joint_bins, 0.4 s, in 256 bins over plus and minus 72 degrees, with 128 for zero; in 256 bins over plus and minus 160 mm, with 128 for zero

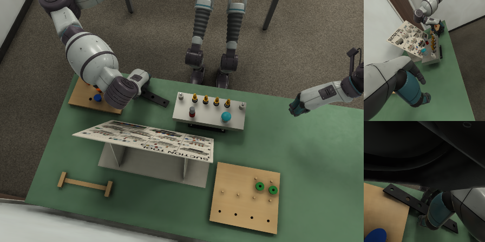R joints 120 53 -87 104 119 -107 -107, 597 -266 821, -3 -10 -99, -96 27 0, 39, tips 21 28 153, 33 88 154, 9 88 154. L joints -22 101 64 113 119 -62 -37, 629 352 942, 0 0 -100, -43 90 0, 17, tips 21 -32 153, 23 -84 155, 8 -55 93. Torso joints 278. Base. Camera 1052 36 1772, -35 -10 -93, -19 98 -3

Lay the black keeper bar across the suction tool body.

128 128 128 128 129 128 127 85 128 129 129 128 128 128 128 127 128 128 128 128 128 128 128 128 36 128 128 128 128 128 128 128 128 128 128 128 128 128
